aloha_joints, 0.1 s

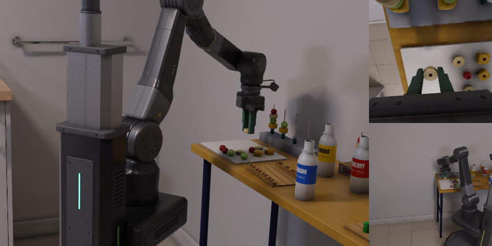R joints 14 31 85 0 64 25, 511 -182 883, 0 0 -100, -64 -77 0, 28. Torso joints 337. Base. Camera -1405 -838 1352, 88 41 -22, 43 -90 4
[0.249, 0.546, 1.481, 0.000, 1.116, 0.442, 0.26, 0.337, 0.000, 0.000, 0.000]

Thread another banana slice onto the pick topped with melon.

[0.276, 0.535, 1.365, 0.001, 1.244, 0.415, 0.21, 0.337, 0.000, 0.000, 0.000]
